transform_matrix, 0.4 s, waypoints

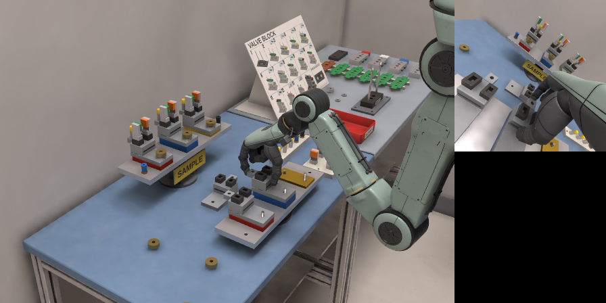R 497 -138 970, 0 0 -100, 97 -26 0, 42, tips 19 14 149, 20 95 150, 8 54 76, -13 51 67. Base. Camera 152 1074 1763, 29 -82 -50, -94 -34 0
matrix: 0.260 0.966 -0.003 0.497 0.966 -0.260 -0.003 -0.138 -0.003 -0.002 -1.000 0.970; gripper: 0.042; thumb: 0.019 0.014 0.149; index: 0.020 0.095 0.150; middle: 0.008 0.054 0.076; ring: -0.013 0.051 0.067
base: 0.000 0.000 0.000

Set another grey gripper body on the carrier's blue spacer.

matrix: 0.246 0.969 -0.001 0.497 0.969 -0.246 -0.003 -0.138 -0.003 -0.001 -1.000 0.972; gripper: 0.044; thumb: 0.019 0.013 0.149; index: 0.020 0.097 0.149
